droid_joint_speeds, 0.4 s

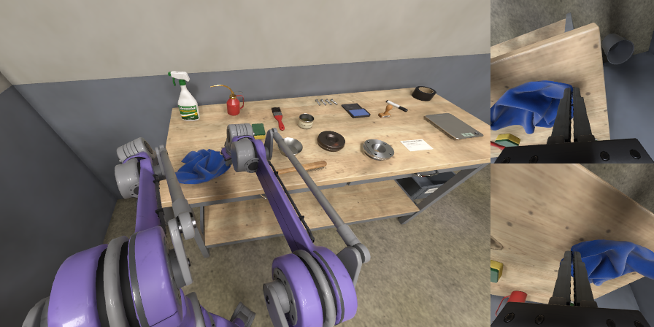R joints -51 42 91 1 61 -17, 424 419 970, 17 38 -91, -92 40 0, 4. L joints 62 -3 112 19 66 -32, 233 558 970, 33 21 -92, -54 84 0, 3. Torso joints 282. Camera 23 46 1558, 55 40 -74, 59 -81 0

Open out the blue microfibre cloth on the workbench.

[-0.03, -0.27, -0.45, -0.11, 0.05, 0.27, 1.00, -0.02, -0.24, -0.74, -0.17, 0.19, 0.21, 1.00, 0.000]
